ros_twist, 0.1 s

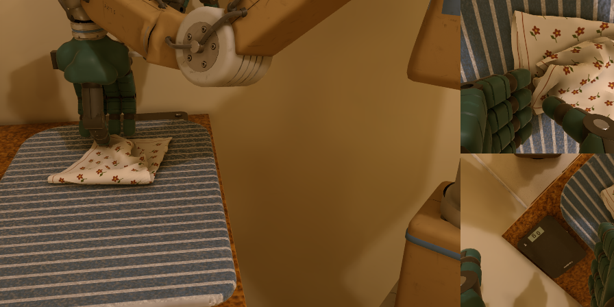R 646 4 266, 0 0 -100, 0 100 0, 156, tips 0 -96 181, 43 93 184, 14 93 184, -14 93 184, -43 93 184. L 631 266 123, 0 -1 -100, -64 77 -1, 14, tips 0 21 179, 43 -19 183, 14 -19 183, -14 -19 183, -43 -19 183. Camera -94 785 515, 56 -69 -46, -78 -62 -1

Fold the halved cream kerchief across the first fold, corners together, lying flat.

right_twist: {linear: {x: 0.000, y: 0.000, z: 0.000}, angular: {x: 0.00, y: 0.00, z: 0.00}}
right_gripper: {position: 0.156}
right_thumb: {thumb_x: 0.000, thumb_y: 0.000, thumb_z: 0.000}
right_index: {index_x: 0.000, index_y: 0.000, index_z: 0.000}
right_middle: {middle_x: 0.000, middle_y: 0.000, middle_z: 0.000}
right_ring: {ring_x: 0.000, ring_y: 0.000, ring_z: 0.000}
right_little: {little_x: 0.000, little_y: 0.000, little_z: 0.000}
left_twist: {linear: {x: 0.011, y: -0.012, z: 0.005}, angular: {x: 0.00, y: 0.00, z: 0.00}}
left_gripper: {position: 0.034}
left_thumb: {thumb_x: 0.000, thumb_y: 0.000, thumb_z: 0.000}
left_index: {index_x: 0.000, index_y: 0.000, index_z: 0.000}
left_middle: {middle_x: 0.000, middle_y: 0.000, middle_z: 0.000}
left_ring: {ring_x: 0.000, ring_y: 0.000, ring_z: 0.000}
left_little: {little_x: 0.000, little_y: 0.000, little_z: 0.000}
